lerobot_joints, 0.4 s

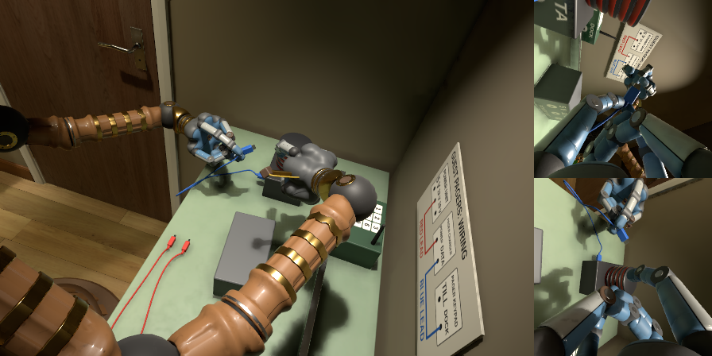R joints 58 48 -78 85 100 -67 -9, 741 -155 238, 16 85 -51, 89 10 44, 0, tips 0 34 114, 22 0 179, 0 -7 139, -22 0 179. L joints -38 8 43 79 94 -76 148, 673 -32 184, 33 -93 14, 84 36 41, 0, tips 0 -34 114, 11 0 178, 0 7 139, -10 1 178. Torso joints 510. Base. Camera 317 -643 832, 42 55 -72, 86 -49 13
{"right_j1.pos": 58.1, "right_j2.pos": 48.1, "right_j3.pos": -78.1, "right_j4.pos": 84.9, "right_j5.pos": 100.5, "right_j6.pos": -66.9, "right_j7.pos": -9.3, "right_grip.pos": 0, "right_thumb_x.pos": 0.0, "right_thumb_y.pos": 34.5, "right_thumb_z.pos": 114.4, "right_index_x.pos": 22.1, "right_index_y.pos": 0.4, "right_index_z.pos": 179.3, "right_middle_x.pos": 0.0, "right_middle_y.pos": -7.4, "right_middle_z.pos": 139.1, "right_ring_x.pos": -22.2, "right_ring_y.pos": -0.1, "right_ring_z.pos": 178.7, "left_j1.pos": -38.2, "left_j2.pos": 8.0, "left_j3.pos": 43.2, "left_j4.pos": 78.6, "left_j5.pos": 94.2, "left_j6.pos": -75.8, "left_j7.pos": 147.8, "left_grip.pos": 0, "left_thumb_x.pos": 0.0, "left_thumb_y.pos": -34.5, "left_thumb_z.pos": 114.5, "left_index_x.pos": 10.5, "left_index_y.pos": 0.2, "left_index_z.pos": 178.3, "left_middle_x.pos": 0.0, "left_middle_y.pos": 7.4, "left_middle_z.pos": 139.5, "left_ring_x.pos": -10.1, "left_ring_y.pos": 0.7, "left_ring_z.pos": 178.1, "t1.pos": 509.7, "forward.pos": 0.0, "left.pos": 0.0, "turn_left.pos": 0.0}

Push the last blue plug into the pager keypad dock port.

{"right_j1.pos": 55.8, "right_j2.pos": 54.4, "right_j3.pos": -78.4, "right_j4.pos": 82.0, "right_j5.pos": 94.3, "right_j6.pos": -66.1, "right_j7.pos": -14.4, "right_grip.pos": 0, "right_thumb_x.pos": 0.0, "right_thumb_y.pos": 34.7, "right_thumb_z.pos": 121.6, "right_index_x.pos": 22.1, "right_index_y.pos": 0.8, "right_index_z.pos": 179.7, "right_middle_x.pos": 0.0, "right_middle_y.pos": -12.6, "right_middle_z.pos": 130.6, "right_ring_x.pos": -22.3, "right_ring_y.pos": 0.0, "right_ring_z.pos": 178.6, "left_j1.pos": -40.8, "left_j2.pos": 8.1, "left_j3.pos": 38.9, "left_j4.pos": 88.0, "left_j5.pos": 76.1, "left_j6.pos": -65.5, "left_j7.pos": 148.9, "left_grip.pos": 0, "left_thumb_x.pos": 0.0, "left_thumb_y.pos": -34.0, "left_thumb_z.pos": 118.9, "left_index_x.pos": -1.5, "left_index_y.pos": 1.0, "left_index_z.pos": 171.3, "left_middle_x.pos": 0.0, "left_middle_y.pos": 13.1, "left_middle_z.pos": 130.5, "left_ring_x.pos": 1.8, "left_ring_y.pos": -0.6, "left_ring_z.pos": 171.1, "t1.pos": 510.2, "forward.pos": 0.1, "left.pos": -0.1, "turn_left.pos": 0.0}
